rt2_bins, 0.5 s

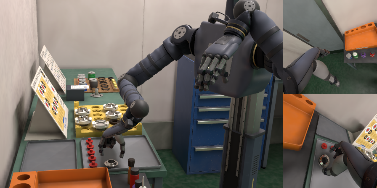R 479 -206 878, 0 0 -100, 62 -78 0, 42, tips 15 7 124, 15 86 126, 6 43 74, -10 40 66, -21 39 60. L 468 250 1272, 0 0 -100, -100 0 0, 96, tips 15 12 123, 21 -106 124, 4 -106 125, -13 -107 122, -28 -104 102. Base. Camera 1276 875 1524, -63 -72 -28, -76 65 3

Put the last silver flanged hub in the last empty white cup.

0 128 127 103 128 128 128 147 128 129 128 128 127 128 128 128 128 128 128 128 128 128 128 128 128 128 128 128 128 0 128 128 128 128 128 128 128 128 128 128 128 128 128 128 128 128 128 128
